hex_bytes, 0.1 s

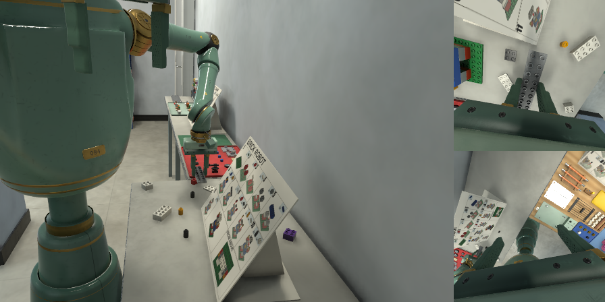R -129 39 429, 0 100 0, -56 0 -83, 110. L -71 458 1035, 0 100 0, -97 0 -23, 31. Base. Camera 567, 2 34 94, 100 -6 0

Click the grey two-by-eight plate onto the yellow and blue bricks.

8008008008008008000007D86D17DA800800800CFF800800800
